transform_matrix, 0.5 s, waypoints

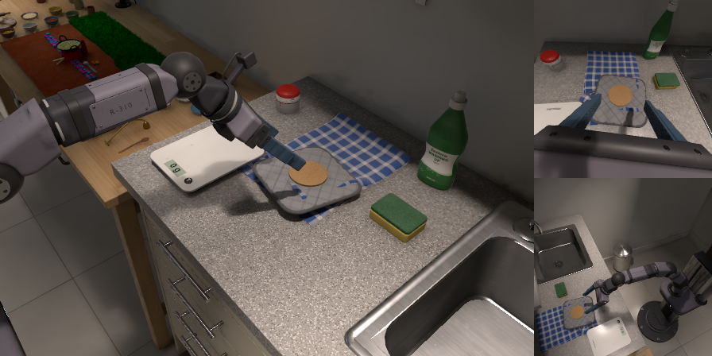R 716 -80 127, 65 -15 -75, -21 -98 1, 99. Camera 228 -628 703, 47 58 -67, 77 -63 0
matrix: 0.733 -0.215 0.646 0.716 -0.155 -0.977 -0.149 -0.080 0.663 0.009 -0.749 0.127; gripper: 0.099

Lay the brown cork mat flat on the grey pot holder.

done
